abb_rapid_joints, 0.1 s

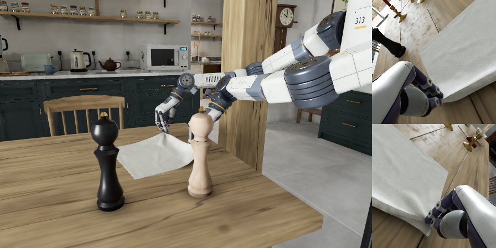R joints 41 46 -35 63 73 -53 -28, 654 -413 49, 1 1 -100, 92 40 2, 0, tips 13 50 122, 22 48 125, 1 51 126, -13 47 122, -27 49 110. L joints 64 -18 -92 56 29 -87 100, 556 -177 55, 1 0 -100, -94 -34 -1, 0, tips 13 -42 125, 22 -49 125, 5 -51 125, -13 -47 122, -28 -49 109. Torso joints 700. Base. Camera 710 629 365, -13 -95 -27, -99 13 0
T_ROB_R: MoveAbsJ [41.0,46.3,-35.4,63.0,72.6,-53.1,-28.1], vmax, fine, tool0;
T_ROB_R: g_MoveTo 0.0;
T_ROB_R: Set_thumb [13.1,50.1,121.9];
T_ROB_R: Set_index [22.3,48.1,124.8];
T_ROB_R: Set_middle [1.2,51.0,126.5];
T_ROB_R: Set_ring [-12.6,47.3,121.7];
T_ROB_R: Set_little [-27.1,48.9,109.6];
T_ROB_L: MoveAbsJ [64.3,-17.6,-91.6,56.3,28.6,-87.1,99.5], vmax, fine, tool0;
T_ROB_L: g_MoveTo 0.0;
T_ROB_L: Set_thumb [13.3,-41.6,124.5];
T_ROB_L: Set_index [22.4,-49.4,125.4];
T_ROB_L: Set_middle [5.1,-51.1,125.3];
T_ROB_L: Set_ring [-12.5,-46.8,122.0];
T_ROB_L: Set_little [-27.6,-48.7,109.3];
Set_torso [699.8];
Set_base [0.0,0.0,0.0];

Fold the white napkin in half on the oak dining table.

T_ROB_R: Set_thumb [18.5,73.6,108.8];
T_ROB_R: Set_index [18.8,32.6,117.1];
T_ROB_R: Set_middle [4.5,40.3,120.7];
T_ROB_R: Set_ring [-12.6,47.2,121.7];
T_ROB_L: g_MoveTo 0.3;
T_ROB_L: Set_thumb [19.5,-73.0,108.4];
T_ROB_L: Set_index [18.5,-31.1,116.6];
T_ROB_L: Set_middle [5.1,-41.9,120.4];
T_ROB_L: Set_ring [-12.5,-47.6,121.9];
T_ROB_L: Set_little [-27.9,-49.3,109.3];
Set_base [0.0,0.1,0.0];
